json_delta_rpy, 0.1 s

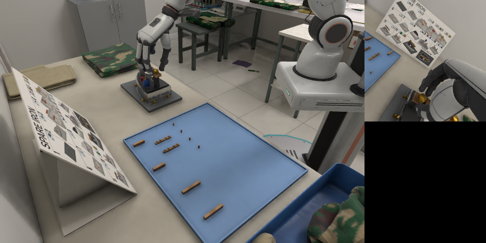R 713 106 149, 4 3 -100, 78 63 5, 29, tips 21 42 176, 34 92 178, 9 92 178, -14 57 89, -31 57 80. Base. Camera 537 955 551, 7 -79 -61, -100 -8 -2

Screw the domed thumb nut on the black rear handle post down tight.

{"arm": {"rotation": {"roll": 0.0, "pitch": 0.0, "yaw": 4.0}, "ring": {"ring_x": 0.1, "ring_y": 0.1, "ring_z": 1.8}, "little": {"little_x": 1.0, "little_y": -0.8, "little_z": 1.4}}}
